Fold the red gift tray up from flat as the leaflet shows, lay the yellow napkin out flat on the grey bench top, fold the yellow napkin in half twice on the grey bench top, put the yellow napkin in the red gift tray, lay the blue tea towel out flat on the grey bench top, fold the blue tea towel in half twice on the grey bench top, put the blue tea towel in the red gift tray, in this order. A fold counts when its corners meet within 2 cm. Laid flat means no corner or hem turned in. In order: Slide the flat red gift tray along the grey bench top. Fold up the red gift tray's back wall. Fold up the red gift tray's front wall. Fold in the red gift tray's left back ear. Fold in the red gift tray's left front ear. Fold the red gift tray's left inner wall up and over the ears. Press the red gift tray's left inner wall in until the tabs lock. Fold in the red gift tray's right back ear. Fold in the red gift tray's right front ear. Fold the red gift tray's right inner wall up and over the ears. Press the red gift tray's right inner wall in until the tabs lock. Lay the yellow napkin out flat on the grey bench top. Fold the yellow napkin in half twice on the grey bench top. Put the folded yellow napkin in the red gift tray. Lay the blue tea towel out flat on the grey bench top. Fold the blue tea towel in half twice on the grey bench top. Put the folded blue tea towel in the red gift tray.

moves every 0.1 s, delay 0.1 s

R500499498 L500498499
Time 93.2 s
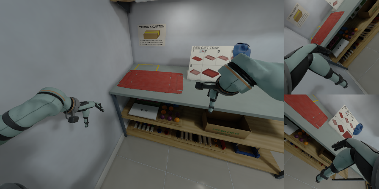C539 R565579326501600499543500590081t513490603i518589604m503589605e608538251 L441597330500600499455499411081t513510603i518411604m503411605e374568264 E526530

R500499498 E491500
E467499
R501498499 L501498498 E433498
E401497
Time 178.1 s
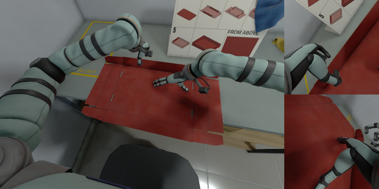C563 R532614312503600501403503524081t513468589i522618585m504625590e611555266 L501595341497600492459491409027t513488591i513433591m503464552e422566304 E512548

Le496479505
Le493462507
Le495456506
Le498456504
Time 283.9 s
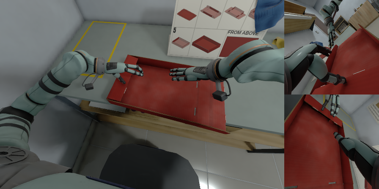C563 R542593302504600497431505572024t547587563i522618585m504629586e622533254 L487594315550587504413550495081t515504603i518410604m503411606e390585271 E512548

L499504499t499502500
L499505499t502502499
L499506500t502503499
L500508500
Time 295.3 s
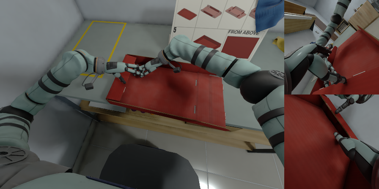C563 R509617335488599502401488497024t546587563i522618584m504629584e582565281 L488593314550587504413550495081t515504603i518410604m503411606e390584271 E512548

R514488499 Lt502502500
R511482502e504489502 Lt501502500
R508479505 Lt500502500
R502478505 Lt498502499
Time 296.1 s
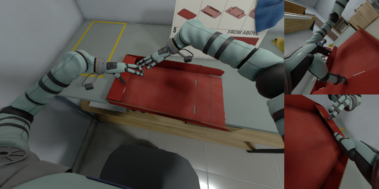C563 R513604338488599501401488497024t546587563i522618584m504629586e582557283 L488593314550587504413550495081t515504603i518410604m503411606e390585271 E512548

R482501504 Lt498502499
R487505502 Lt502503499
R494507500
R498507499 Lt501503500
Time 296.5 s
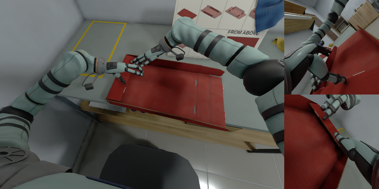C563 R506606340488599501401488497024t546587563i522618584m504629586e576558284 L488593314550587504414550495080t515503603i518410604m503411606e390585271 E512548

R501505500
R501504499 Lt500502499
R500504498m499499501 Lt498502499
R499504499i500502497 Lt501502499
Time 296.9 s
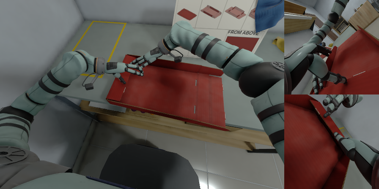C563 R506608340487599501401487497025t546587563i522619584m504631583e575560284 L488594314550587504413550495081t515505603i518410604m503411606e390585271 E512548

R498505499 Lt497504501
R498505499i500502496m499497503 Lt497504501
R499505499m500496505 Lt498503500
Ri501502496
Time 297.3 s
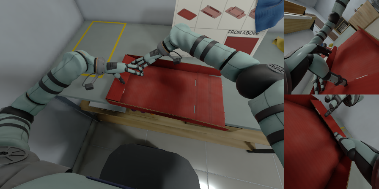C563 R505610340486599501401486497026t546587563i522619584m504632582e574561284 L488594314550587504414550495081t512509604i518410604m503411606e390585271 E512548

R500502499m499496505
Ri501503496m499495506 Lt500501500
Rm499494507
hold
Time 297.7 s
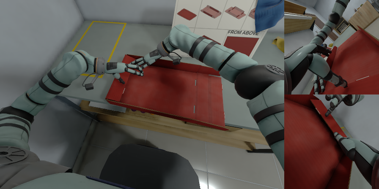C563 R505611341486599501401486497026t546587563i523619583m504632581e574562284 L488594314550587504414550495081t513510603i518410604m503411606e390585271 E512548

Ri500502498m499493508 Lt500494502i500502501m500501500
L499497500t500488501i500507501m500507499
Ri500502498m499493508 L497494500i500512501m500512500
Ri500502498m498492509 L493492501500501501500t500489500i500512501m500512500
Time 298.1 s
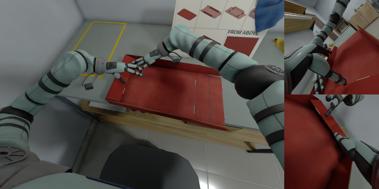C563 R505611341486599501401486497027t546587563i523621581m504632582e574562284 L487593315550587504414550495071t513501605i518417606m503417605e389584271 E512548

L490492502500502502500t500490499i500507499m500512500
L489494504500504503500t500490500i500507499m500512500
Ri500499500m498491510 L488498504500505505500t500494500i500509500m500505500
Ri500499501 L487500505500506506500t500496500i500504500m500505500
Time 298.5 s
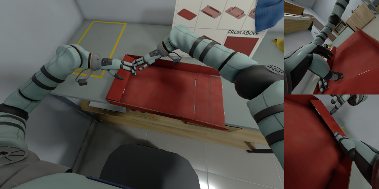C563 R505611341486599502401486497027t546587563i523622580m504631583e574562284 L482591316546589501411546500048t513490604i518429605m503430605e388580272 E512548

Ri500499501m499490510 L487501505501507506500i500504500
Rm499490511 L486500505501507506500t500494500i500503500m500503500
Ri500499501m499489511 L486500505500506506500t501500500i500501500m500501500
L487500505500506506500t500501500i500501500
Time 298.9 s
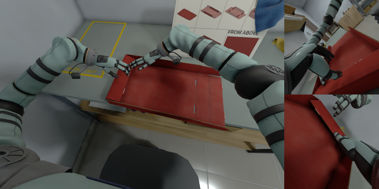C563 R505611341485599502401485497026t546587563i523621581m504630584e574562284 L476592318539592498408539508042t513487604i518433606m503433605e387577274 E512548

Rm498489511 L488501505500506506500t500502500
L490503504500506507500
L493506503501507508500
Rm499489511 L497508501501507508500
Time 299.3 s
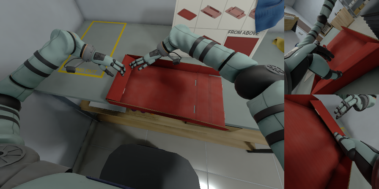C563 R505611341485599502401485497025t546587563i523620581m504630585e574562284 L470594321528596495406528519043t513488604i518433606m503433605e388572278 E512548

L502510499502507508500
L503512499502504506500
L502513499501502503500
Rm499488511 L501511499
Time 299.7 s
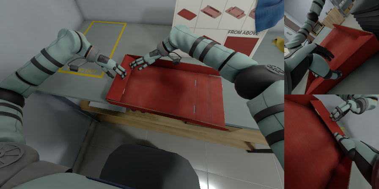C563 R505611341485599502401485497025t546587563i523620581m504630585e574562284 L470599321520598495405520526043t513488604i518433606m503433605e390572281 E512548

L501508499
L500504499
Rm499489511
Rm499489511 Lm500501500
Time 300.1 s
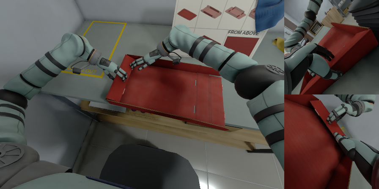C563 R505611341486599501401486497024t546587563i523620581m504628587e574562284 L470603321519598495406520526043t513488604i518433606m503433605e390574280 E512548

Rm499489510
Rm499490509
hold
Rm499492508
L501498499
Rm499492508
hold
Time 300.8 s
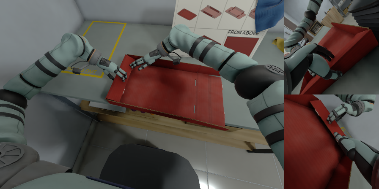C563 R505611341486599501401486497024t546587563i523620581m504628587e574562284 L470603320519598495406520526043t513488604i518433606m503433605e390574280 E512548

hold
Rm498492507 L501500499500500503500t500496500i500505500m500505500
L501501499501500505500t500495500
L501501499502500506500t500495500i500505500m500501500
Rm499495505 L501501499502500506500t500496500i500500499m500499500
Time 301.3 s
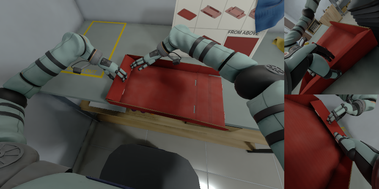C563 R505611341486599501401486497022t546587563i523620581m503624590e574562284 L470603320513599497405514527036t513485605i518436606m503435605e391572282 E512548

Rm500497503 L501502499501500506500i500504499m500502499
L501503499501500506500t500495499i500506499m500504499
hold
L500501499501500502500m500503500
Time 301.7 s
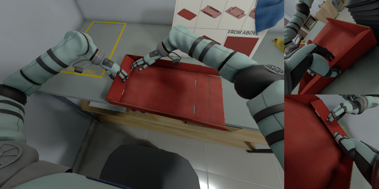C563 R505611340487599501401487497021t546587563i523620581m503622593e574561284 L470604320507600498404507527032t513481604i518438605m503436605e391571283 E512548

Rm501505495
Rm501507493
R501498498 L499501499
R506495497e505496500 L499502499500500502500
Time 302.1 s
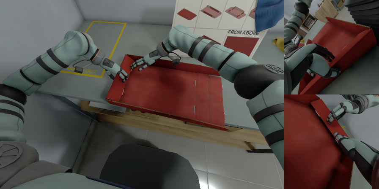C563 R505611340488599501401488497024t546587563i523620581m503628587e574561284 L470604320506600499404506527031t513481604i518438605m503436605e391571283 E512548

R512491495 L499503499501500503500
R518488492 L499503499501500503500
R522486489 L499504500501500504500
R523485487 L499504500501500504500
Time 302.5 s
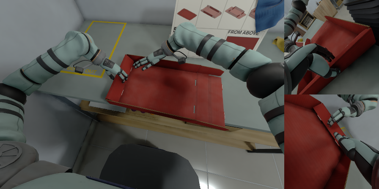C563 R511608338488599502401488497025t546587563i523620581m503628586e580559283 L470605320503600500404503526030t513480604i518439605m503437605e391570283 E512548

R523485486 L499504499501500503500
R523485485 L498503499
R522486485
R518488489e517492493 L499501500500500501500t500497500i500504500m500503500
